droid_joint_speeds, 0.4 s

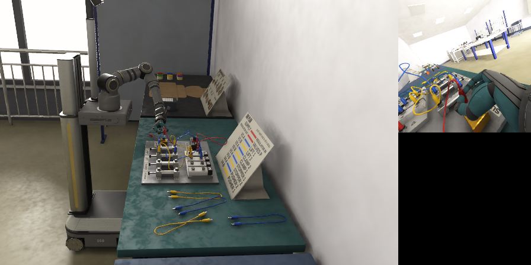R joints 136 -75 130 116 136 -34 47, 408 -248 83, 58 -75 -32, -80 -61 0, 3, tips 16 28 91, 15 47 91, 6 38 52. Torso joints 592. Base. Camera 458 -2001 832, 8 92 -39, 100 -6 6

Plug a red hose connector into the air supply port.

[0.06, 0.04, 0.06, -0.03, -0.03, -0.10, -0.18, 1.00, 0.000, 0.000, 0.000, 0.000, 0.000, 0.000, 0.000, 0.000, 0.000, 0.000, 0.000, 0.000, 0.000]
